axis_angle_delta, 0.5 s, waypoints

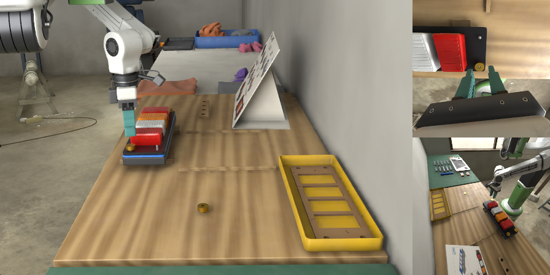R 485 201 116, 0 0 -100, 37 -93 1, 33. Base. Camera 937 -939 533, -20 92 -35, 98 20 -3

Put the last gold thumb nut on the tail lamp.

position: 0.4 -0.3 1.0; rotation: 0.00 0.00 1.00 5.0
base: 0.0 0.0 0.0
